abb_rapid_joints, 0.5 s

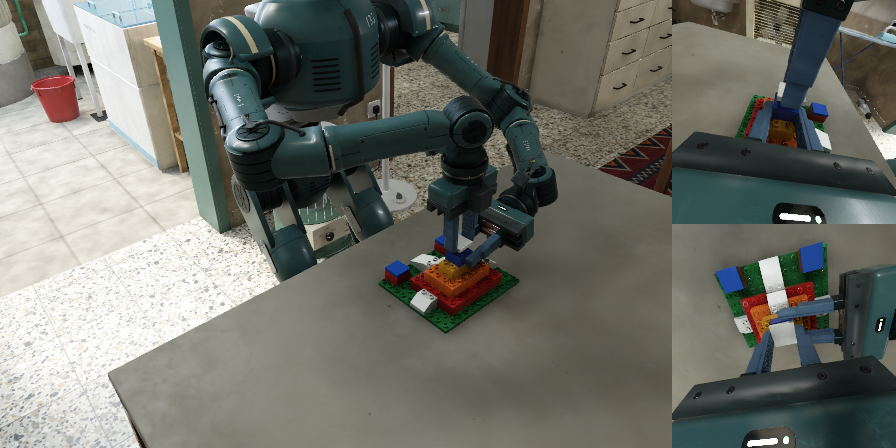R joints 82 26 -79 85 -96 94 -122, 512 -97 107, 1 5 -100, 1 100 5, 31. L joints 55 20 -69 72 -50 45 -80, 514 -86 70, -1 -97 -26, -100 1 0, 31. Torso joints 342. Base. Camera 952 -687 626, -66 50 -56, 63 78 -4
T_ROB_R: MoveAbsJ [82.3,26.1,-79.3,84.8,-96.4,94.1,-121.6], vmax, fine, tool0;
T_ROB_R: g_MoveTo 30.8;
T_ROB_L: MoveAbsJ [55.2,20.3,-68.9,71.6,-50.2,45.2,-80.5], vmax, fine, tool0;
T_ROB_L: g_MoveTo 30.9;
Set_torso [342.3];
Set_base [0.0,0.0,0.0];

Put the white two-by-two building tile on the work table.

T_ROB_R: MoveAbsJ [81.6,35.5,-79.0,84.3,-96.5,94.0,-127.8], vmax, fine, tool0;
T_ROB_R: g_MoveTo 0.0;
T_ROB_L: MoveAbsJ [55.0,20.5,-68.8,71.6,-50.2,45.4,-80.7], vmax, fine, tool0;
T_ROB_L: g_MoveTo 49.9;
